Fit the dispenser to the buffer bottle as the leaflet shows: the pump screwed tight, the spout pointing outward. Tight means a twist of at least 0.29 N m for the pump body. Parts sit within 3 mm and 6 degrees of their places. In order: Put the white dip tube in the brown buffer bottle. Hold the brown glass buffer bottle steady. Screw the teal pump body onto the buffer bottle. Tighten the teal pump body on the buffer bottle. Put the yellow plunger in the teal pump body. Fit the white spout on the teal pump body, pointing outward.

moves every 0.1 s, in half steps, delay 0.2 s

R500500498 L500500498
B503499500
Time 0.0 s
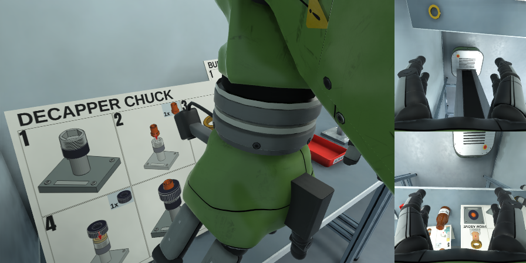C527 R565538316500600500418500443126t518426647i518574647m482574647r482426647e615503263 L510555280501600500581499559126t518574647i518426647m482426647r482574647e532515212

B512495500
B524490500
R500502508 B535486501
B544482501
B551479501
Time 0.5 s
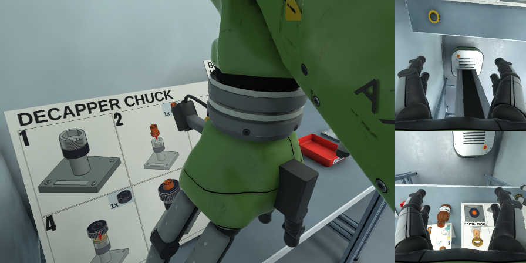C527 R563537321500600501418500443126t518426647i518574647m482574647r482426647e614503269 L509555285501600501581499559126t518574647i518426647m482426647r482574647e531515217

B555478501
B555478501
B553479501
B547481501
B540484501
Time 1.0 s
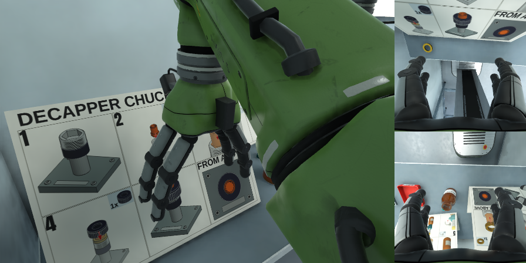C527 R555538355500600500418500442126t518426647i518574647m482574647r482426647e606503302 L501555319501600500581499559126t518574647i518426647m482426647r482574647e523515250

B530488501
L502496494 B518492500
hold
hold
hold
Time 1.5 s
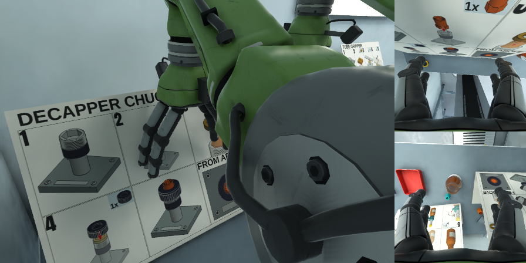C527 R551538369500600499418500442126t518426647i518574647m482574647r482426647e603503316 L497555334501600500581499559126t518574647i518426647m482426647r482574647e520515263

hold
hold
hold
hold
hold
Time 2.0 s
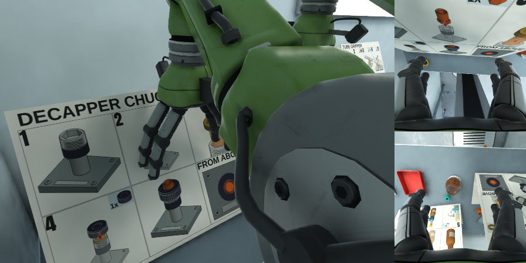C527 R552538367500600500418500442126t518426647i518574647m482574647r482426647e602503316 L498555332501600500581499559126t518574647i518426647m482426647r482574647e520515264

hold
hold
R525504527510494491500t500501500i500499500m500499500r500501500 L500478500504486502500t500499500i500501500m500501500r500499500
R547512562521488481500t500507500i500494500m500494500r500506500 L498456506508472504500t500495500i500505500m500505500r500495500e500482498
R554514583525484477500t500512500i500488500m500488500r500512500 L498448508510466507500i500505500m500505500r500495500
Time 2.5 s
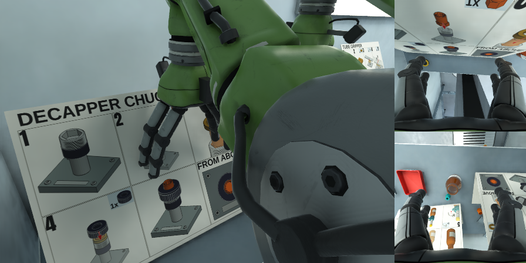C527 R552538368501600501419501442126t518426647i518574647m482574647r482426647e602503316 L498555332501600500580499560126t518574647i518426647m482426647r482574647e520515264

R552512585525484477500t500509500i500494500m500494500r500506500 L500452506510466505500t500496500i500505500m500505500r500495500e502476492
R550508583527484475500t500505501i500491502m500491502r500509502 L500456504510466505500t500497500i500504500m500504500r500496500
R548504581527482475500t500496500i500499500m500499500r500501500 L498456504510466503500t500497500i500504500m500504500r500496500e502478494
R548502581527482475500t500499499i500498499m500498499r500502499 L496458504512466503500t500497500
R546498580527482475500t500502499 L496460502510466503500t500500501i500503501m500503501r500497501
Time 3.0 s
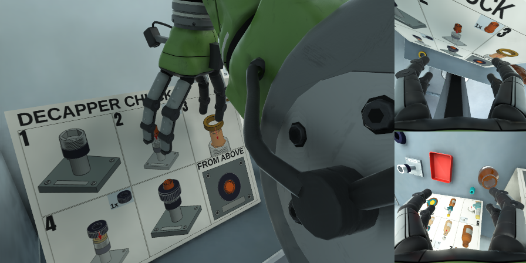C527 R567541393520594526432533434108t518437648i518561648m482561648r482439648e600507319 L497541335495599510556495583116t518567647i518435647m482435647r482565647e520509262

R548494579527482473500t500505501i500495501m500495501r500505501 L496462506510466503500t500494502i500512502m500512502r500488502
R546488578525482473500t500515502i500479502m500479502r500521502 L495464510510468501500t500500499i500501500m500501500r500499500
R546484578525482473500t500501500i500501500m500501500r500499500 L493466510510468501500t500495500i500506501m500506501r500494501
R546482576525482475500 L493466510510466499500t500502498i500494498m500494498r500506498
R544480572523480473500i500511498m500511498r500489498 L493466510512466499500
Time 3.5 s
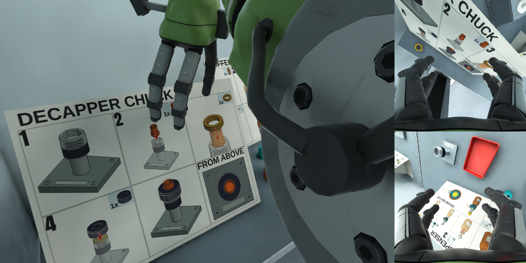C527 R578539412533582547451557434088t518446648i518550649m482550649r482450649e598511321 L495532337490598516531488594106t518563647i518441648m482441648r482559648e520507263

R542478570523480473500 L495468512512466499500t500502500
R541476568523480473500 L495470512510468499500
R541472568523480473500 L495472512510468497500i500499500m500499500r500501500
R537472566521478473500 L493472512510468497500
R535472562521478473500 L493472514508468494500
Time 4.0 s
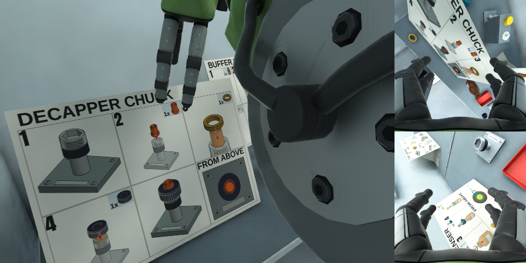C527 R590533434540560569481579442105t518440647i518561647m482561647r482439647e598516324 L493523342485596523498477597112t518564647i518436646m482436646r482564646e519506267

R529472560521478475500 L493476514508468494500
R525474557519478473500 L491478516510466495500
R521476555519478473500 L489480515508468494500
R519482553519476473500 L489480515508468494500
R516484547517476473500 L489480515508468494500
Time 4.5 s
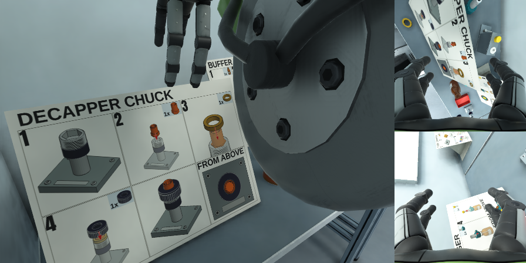C527 R596527449538540584508588454105t518440647i518561647m482561647r482439647e598518325 L491518346483595525471471591112t518564647i518436646m482436646r482564646e518504271

R514484541517476475500 L491482516508468492500
R512482539517474475500 L489484515506468492500
R508486534515474473500 L489488515506468492500
R505488528513474473500 L489490517506468492500
R501492522513474475500 L487490519507468490500
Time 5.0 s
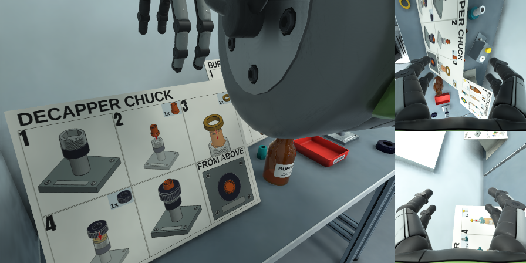C527 R599522462525519595537589472105t518440647i518561647m482561647r482439647e599520327 L488513351481595526444468576112t518564647i518436646m482436646r482564646e516501276

R499494518513472475500 L485490519505468490500
R495498514513474477500 L487492517505468490500
R496498508511478481500 L489494513504474492500
R498500502507484486500e504454502 L491496510502482494500
R500500502507488488500 L494496508502486496500
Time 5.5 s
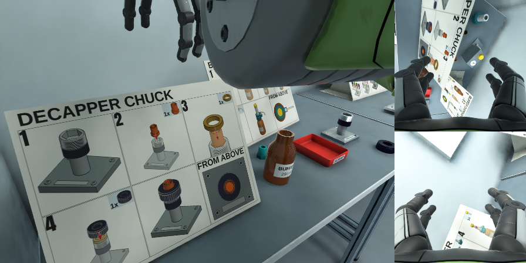C527 R598521468505505600560580493105t518440647i518561647m482561647r482439647e600519328 L485511357482595524422471555112t518564647i518436646m482436646r482564646e514497282

R498502502507488488500 L494496506502486496500
R494506494507484486500e505416518 L491500510502480494500
R489502489509476482500 L487498517502474492500
R485512489509470478500e507476516 L485500521501470490500
R483522487507470478500 L485502521501468490500
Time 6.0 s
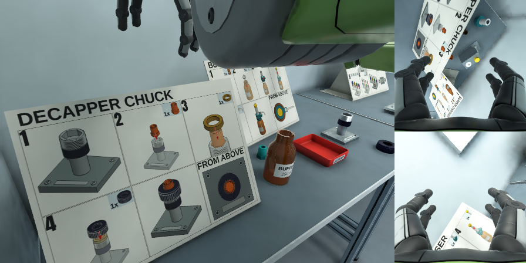C527 R597521468492499600569572506105t518440647i518561647m482561647r482439647e601503331 L482510360483596523412475541112t518564647i518436646m482436646r482564646e512496286

R481522483507470478500e510514509 L487498521501466490500
R481522475509468478500 L487502521499466490500
R480526467509468480500e508524504 L485504523499468490500
R478526463509468480500 L483504525499468490500
R476532455507468480500 L485506523499468490500
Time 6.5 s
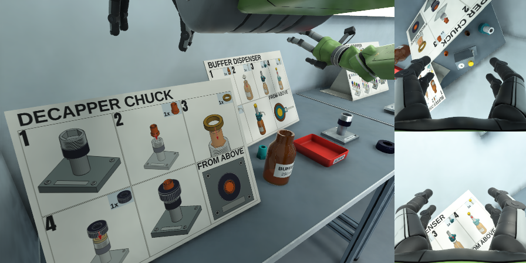C527 R592527464465495593577555532105t518440647i518561647m482561647r482439647e603501333 L478511367486598517402484513112t518564647i518436646m482436646r482564646e509492293

R476530451507466480500 L485506521498466492500
R479534445509466482500 L485510521496466492500
R481534441509466482500 L483510521496466492500
R483538439509466482500 L483512523496466492500
R483538437509466484500 L483512525496466492500
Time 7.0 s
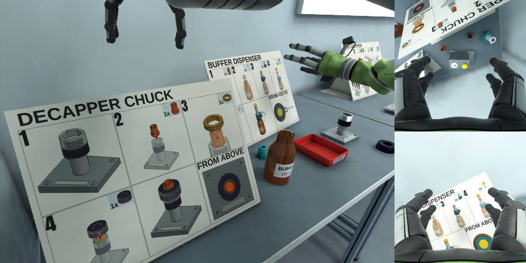C527 R585537449436498577571538559105t518440647i518561647m482561647r482439647e606505333 L473514374491599509402493480112t518564647i518436646m482436646r482564646e503487304

R481538435509466484500 L483514527494468492500e480482535
R480542429509464484500 L483514527494468492500
R482542425509464486500 L483516525494466494500e482484533
R486544423509464488500 L485518523494466494500
R493532444507472490500 L489514515496474496500
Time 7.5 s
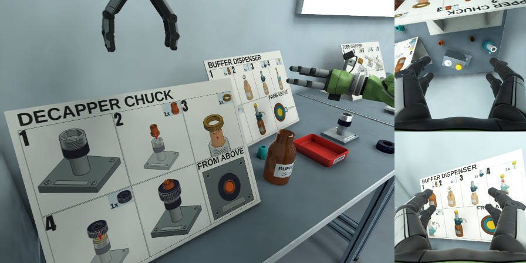C527 R580548433418504557556525579105t518440647i518561647m482561647r482439647e607507334 L469518381497600502411498454112t518564647i518436646m482436646r482564646e499484311

R497512474
R498500492
hold
L500498496
L500498498500500500500
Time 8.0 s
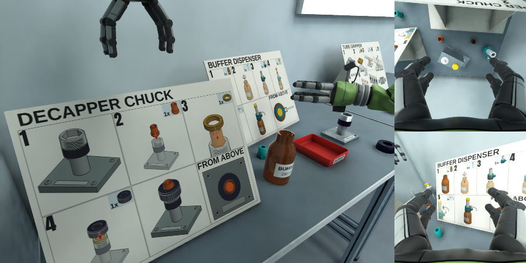C527 R578554423410507544544520588105t518440647i518561647m482561647r482439647e609509335 L467521384499600499419499441112t518564647i518436646m482436646r482564646e497483316

hold
R498494498
hold
hold
hold
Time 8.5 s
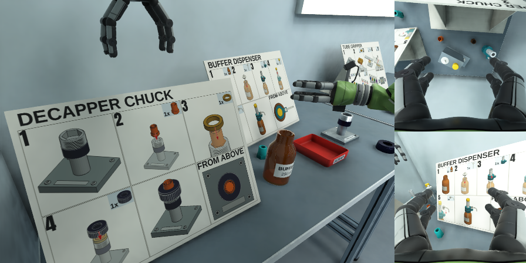C527 R578553424410507544544520588105t518440647i518561647m482561647r482439647e609509335 L467521384499600499419498441112t518564647i518436646m482436646r482564646e497482316

hold
Lt500502499i500498500m500498500r500502500
Lt500505500i500495501m500495501r500505501
Lt500508500i500492500m500492500r500508500
R500498498 Lt500507500i500493500m500493500r500507500
Lt500505500
Lt500502500
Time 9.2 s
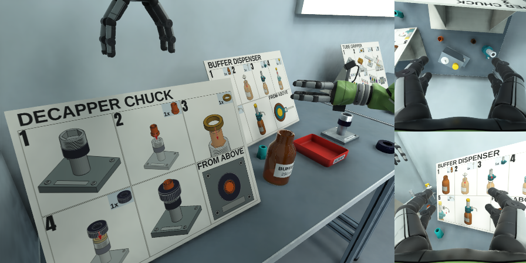C527 R578553423410507544544520588105t518440647i518561647m482561647r482439647e609508335 L467521384499600499419498441126t518571647i518429647m482429647r482571647e497482316

hold
hold
R488514465504486496500e498514496 L501518512t500496500i500503500m500503500r500497500
R477530433509470490500 L504536530t500491500i500509500m500509500r500491500e499508524
R480540413509464488500 L508544538t500489500i500512500m500512500r500488500
R489538409511464489500 L508538540t500490500i500511500m500511500r500489500
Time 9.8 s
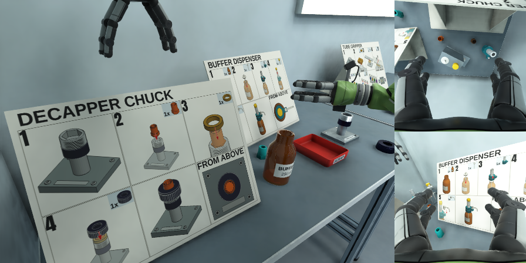C527 R578554421409507541541518589105t518440647i518561647m482561647r482439647e609509335 L467522385499600499419499441126t518573647i518427647m482427647r482573647e496483317

R495546408509462490500 L508544536t500493500i500511500m500511500r500489500
R499546410509462490500 L510542535t500494500i500511500m500511500r500489500
R502544414509462490500 L510544531t500495500i500511500m500511500r500489500
R502542418509462490500 L510544531t500494500i500511500m500511500r500489500
R501534432508468492500 L510544533t500493500i500511500m500511500r500489500
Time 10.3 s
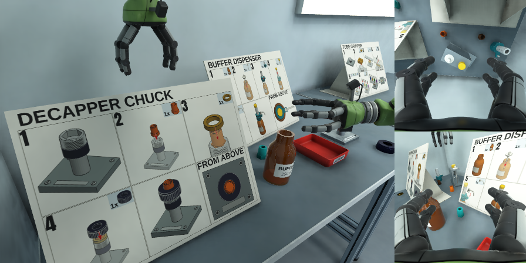C527 R575566398402514511512508599105t518440647i518561647m482561647r482439647e609511334 L469534396499600498419498441096t518558647i518445647m482445647r482555647e497485325

R501526448506476494500 L512542535t500492500i500511500m500511500r500489500
R500522456504480496500 L510544535t500491500i500512500m500512500r500488500
R502518460504482496500 L508542530t500491500i500512500m500512500r500488500
R501510472502488498500 L505526518t500491500i500506500m500506500r500494500
Lt500490500i500506500m500506500r500494500
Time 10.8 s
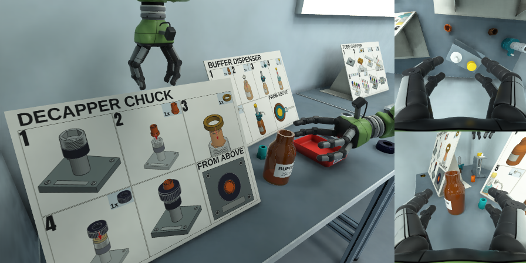C527 R575575380403520486486501599105t518440647i518561647m482561647r482439647e610513335 L472547406499600498419498441065t518545647i518464647m482464647r482536647e497480333

L500498498t500488500
Lt500497499i500507499m500507499r500493499
Lt500490497i500518495m500518495r500482495
Lt500497499i500502499m500502499r500498499
L500498494t500491499i500506499m500506499r500494499
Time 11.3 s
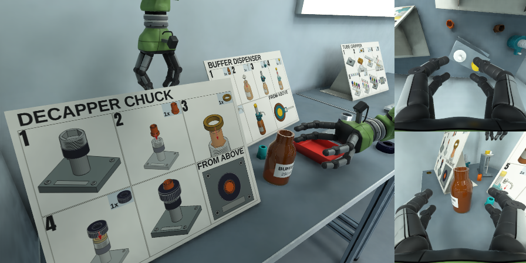C527 R576576378404520483483501598105t518440647i518561647m482561647r482439647e610513336 L473549408499600499419498441042t518532647i518474646m482474646r482526646e497479334

Lt500501501i500491502m500491502r500509502
L500496494t500502501
hold
L500498494
hold
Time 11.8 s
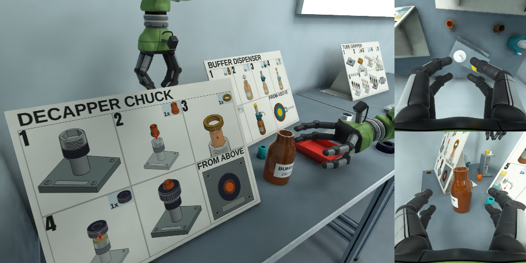C527 R576576378404520483483501598105t518440647i518561647m482561647r482439647e610513336 L473549408499600499419499441035t518527646i518475646m482475646r482525646e497480333

hold
Re496506496 L500496496e498506500
Re496510494 Le498514500
R498496496e495512490 Le498520500
Re494510492 Le498520502
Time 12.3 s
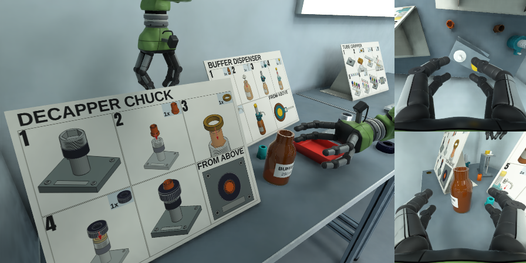C527 R576576378404520483483501598105t518440647i518561647m482561647r482439647e610514335 L473549408499600499419498441039t518528646i518473646m482473646r482527646e497482333

Re496512494 Le498518502
R500498498e498510498 Le498512502
Re498506500 Le498506502
Re498504500 Le498502502
Re500504500 Le498500502
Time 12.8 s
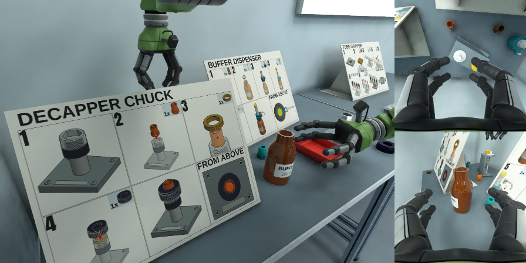C527 R576576378404521483483501598105t518440647i518561647m482561647r482439647e609516333 L473549408499600499419499441039t518528646i518473646m482473646r482527646e497487333

Re500502500 Le498500502
Re500502500 Le498500502
Re500502500 Le498500502
hold
hold
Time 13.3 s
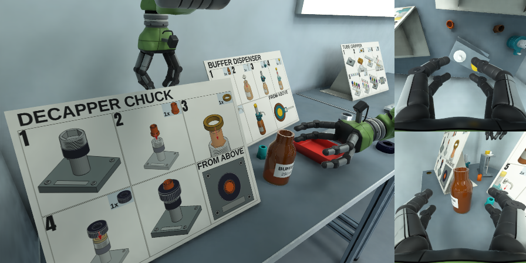C527 R576576378404520483483501598105t518440647i518561647m482561647r482439647e609517332 L473549408499600499419498441039t518528646i518473646m482473646r482527646e497488333

hold
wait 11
R482506495
R464514490500502500500
R454518490
R454518492
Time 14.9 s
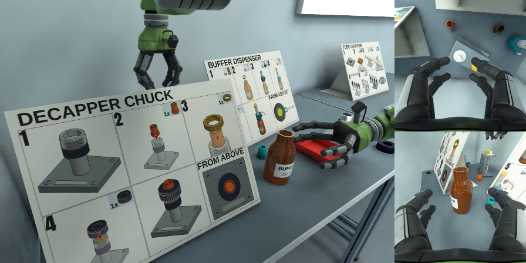C527 R573577378404520483483501598105t518440647i518561647m482561647r482439647e608517332 L473549408499600499419498441039t518528646i518473646m482473646r482527646e497488333

R454518492502504500500
R456516492
R456516490500504500500
R458516490
R472512491
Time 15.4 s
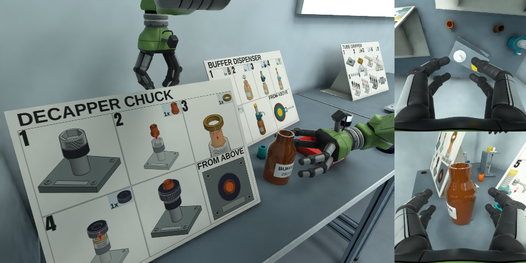C527 R561582376403520485484501599105t518440647i518561647m482561647r482439647e604521327 L473549408499600499419498441039t518528646i518473646m482473646r482527646e497488333

hold
hold
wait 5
L500496496
Re498506494 Le498504502
Re497514488 Le498512502
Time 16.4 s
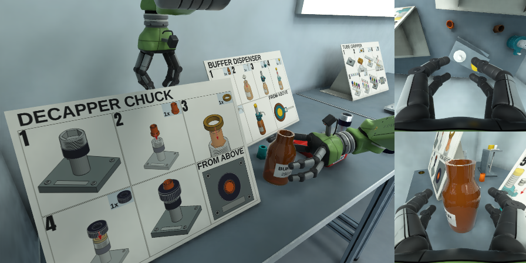C527 R557584375403520486485501599105t518440647i518561647m482561647r482439647e603523325 L473549408499600499419498441039t518528646i518473646m482473646r482527646e497488333

Re497518486 Le498518504
R500496498e497518486 Le498518504
Re497518488 Le498518504
Re497516490 Le498514504
R500500498e498514494 L500498496e498510504
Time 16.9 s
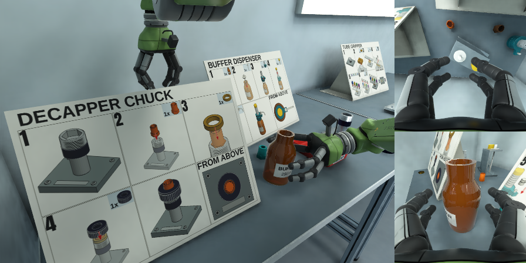C527 R557584375403521486486501599105t518440647i518561647m482561647r482439647e602526322 L473549408499600499419499441039t518528646i518473646m482473646r482527646e497492334

Re498510496 L500500496e498508504
Re498508498 Le498508504
Re498508496 Le498506504
Re498508496 Le498502502
Re498504498 Le498500502
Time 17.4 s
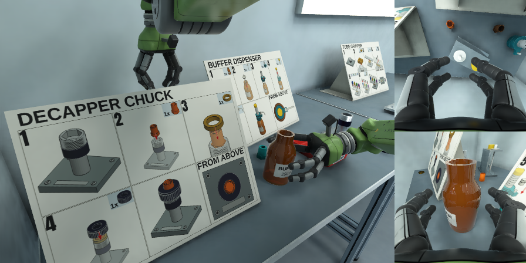C527 R557584375403521486486501599105t518440647i518561647m482561647r482439647e602530320 L473549408499600499419499441039t518528646i518473646m482473646r482527646e497496334

hold
hold
Re498508496 L502504498500516500500t500496500i500503500m500503500r500497500e500506502
L504510500500532500500t500495500i500504500m500504500r500496500
L504512502500538500500i500504500m500504500r500496500
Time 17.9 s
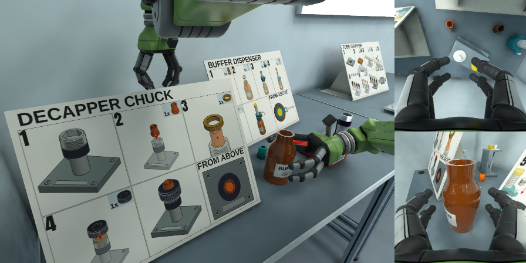C527 R557584375403520486486501599105t518440647i518561647m482561647r482439647e602530319 L473549408499600499419498441039t518528646i518473646m482473646r482527646e497497334

L504508502502538500500t500496499i500507499m500507499r500493499
L504514500500540500500t500499500i500501500m500501500r500499500
L502514500500540500500t500496499i500505499m500505499r500495499
L502512502500538500500t500501501i500499501m500499501r500501501
L502512502502538500500
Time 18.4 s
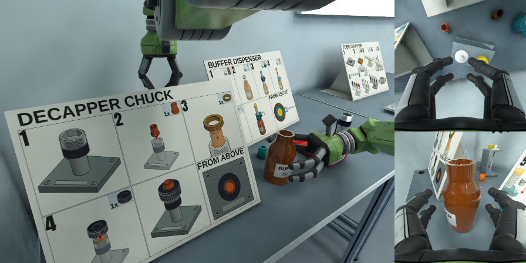C527 R557584375403520486485501599105t518440647i518561647m482561647r482439647e601532319 L474552409499600499404498470027t518522646i518479646m482479646r482521646e497497335

L502512502502538500500
L502514500500538500500t500501500
L504512502500538500500i500499500m500499500r500501500
L504510502500538500500
L504510502502538500500
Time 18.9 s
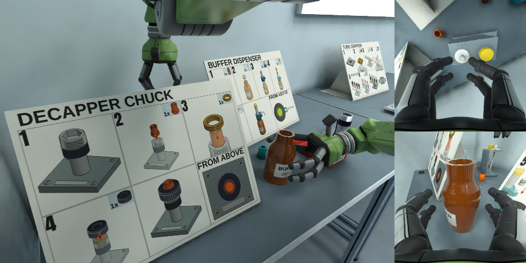C527 R557584375403520486485501599105t518440647i518561647m482561647r482439647e601532319 L475556410499600500400499505028t518522647i518478647m482478647r482522647e498496336

L504512502502540500500
L504512502500538500500
L504512502500536500500
L502512500500522500500
L500512496502508500500
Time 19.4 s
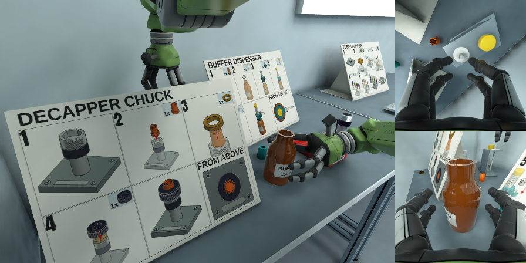C527 R557584375403520486485501599105t518440647i518561647m482561647r482439647e601532319 L476560412499600500409499543029t518523647i518478647m482478647r482522647e498492338

L500510496
L500512494
L500506496
L500502496500500500500
hold
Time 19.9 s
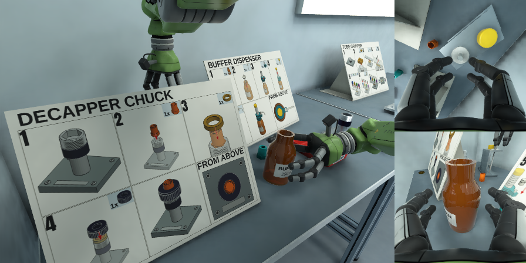C527 R557584375403520486485501599105t518440647i518561647m482561647r482439647e601532319 L477563412499600501413499549029t518523647i518478647m482478647r482522647e498492337

hold
L500498494
hold
L500500494
L500502492
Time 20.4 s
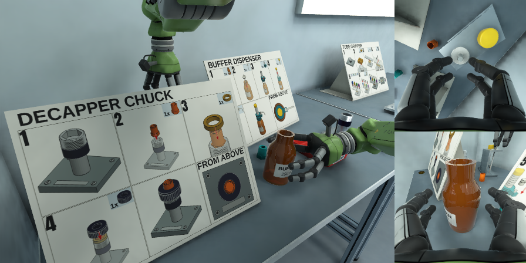C527 R557584375403520486485501599105t518440647i518561647m482561647r482439647e601532319 L477563413499600501413499549029t518523647i518478647m482478647r482522647e498491338

L500506492
L498506494
L498506494
L498506494
hold
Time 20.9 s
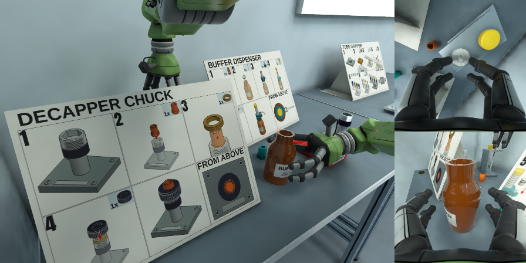C527 R557584375403520486485501599105t518440647i518561647m482561647r482439647e601532319 L477565412499600500413499549029t518523647i518478647m482478647r482522647e498492337

L500500496
hold
hold
hold
Lt500495500i500505500m500505500r500495500
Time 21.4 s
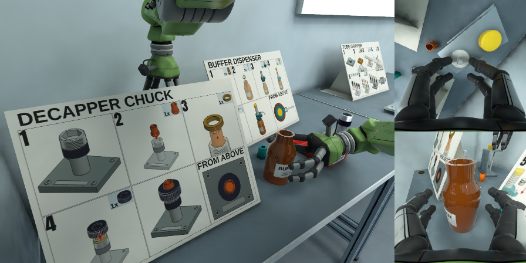C527 R557584375403520486485501599105t518440647i518561647m482561647r482439647e601532319 L476566412499600500413499549029t518523647i518478647m482478647r482522647e498492338

hold
Lt500495500i500505500m500505500r500495500
Lt500495500i500506500m500505500r500495500
Lt500499500i500501500m500505500r500495500
Li500501499m500505500r500495500
Lt500500499m500506500r500494500
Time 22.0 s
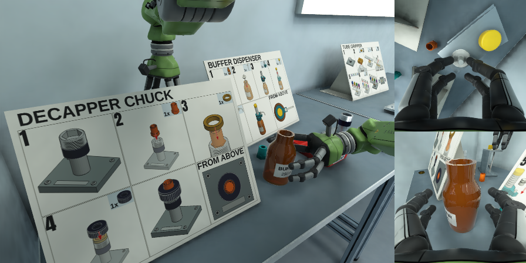C527 R557584375403520486485501599105t518440647i518561647m482561647r482439647e601532319 L476566412499600500413499549021t518518647i518481648m482485647r482515647e498492338

Lm500506500r500494500
Lm500506500r500494500
L500496494m500506500r500494500
Lt500496499i500506499m500505498r500495498
L500494494t500491497i500513496m500511494r500489494
